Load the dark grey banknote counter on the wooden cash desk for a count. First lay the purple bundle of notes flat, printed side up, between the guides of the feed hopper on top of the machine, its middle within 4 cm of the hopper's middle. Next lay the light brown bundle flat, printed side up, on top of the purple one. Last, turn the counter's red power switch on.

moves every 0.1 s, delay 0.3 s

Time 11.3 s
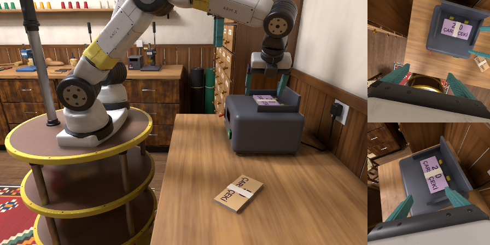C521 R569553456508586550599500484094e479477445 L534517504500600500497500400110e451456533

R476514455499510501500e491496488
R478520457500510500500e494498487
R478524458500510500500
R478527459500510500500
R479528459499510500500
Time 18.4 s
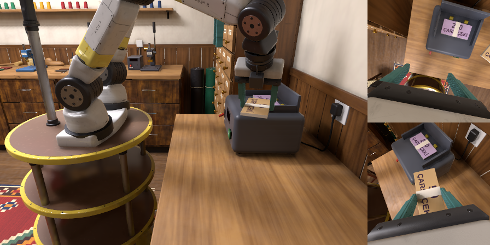C521 R554552420519586547593500463069e468470433 L534517504500600500497500400110e451456533

R513498528500494500500 L498510504500506497460
R518497538500492500500 L498515505499509496460
R522497545500492499500e520512518 L498521507499512495460
R523498547500491499500e522514519 L497525508499514494460
R523498549500491500500 L497527508498516493460
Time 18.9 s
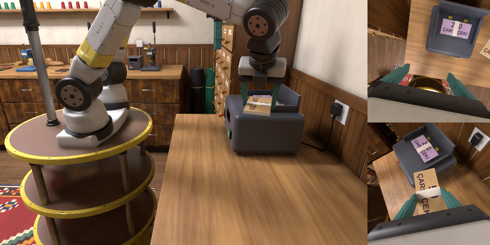C521 R556552424517586547594500466069e471471434 L534519504502600500493501400110e449455535

R522498548500491500500 L496527508497517492460
R520498548500491499500 L496527508497517492460
R518500545500492499500 L496527508496516493500
R514505541501493500500 L496528507495515492500
R510511536501495500500 L497527506494513490500
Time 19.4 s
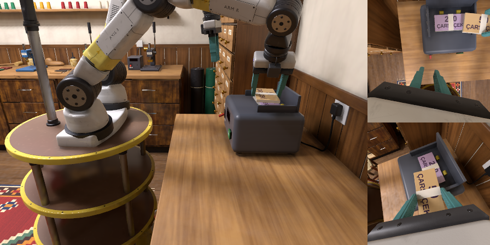C521 R570551452507587549599500484069e481479444 L533534508513599495464500407022e441453540

R507515527501497499500 L497527506493511489500
R505517516500499499500 L497526506491509489500
R504516508 L497526505490508488500
R502514504 L498525505489507487500
R501508501 L498522505490505488500
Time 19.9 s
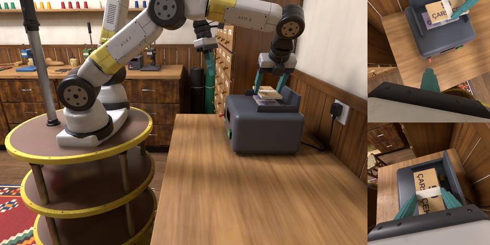C521 R577556473502586550600500496069e489487451 L532549512527594480441500419000e434452545

R500504500 L498520504491504489500
R499501499500500500521 L498519504491505490500e514506516
L498519504490505490500e518509522
L498518504490504490500
L498519504489505489500
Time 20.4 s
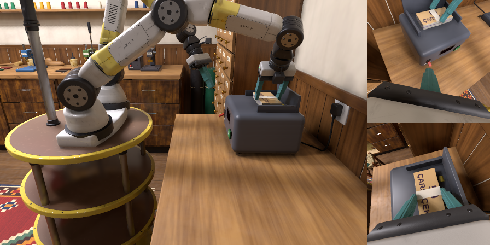C521 R579562475502586550600500496069e491490452 L531562514541583462433500426000e433452549

L498520504488506489500
R499500500 L499518505489505489500
L498515504491503491500
L498511503494502494500
L498507501496502496500
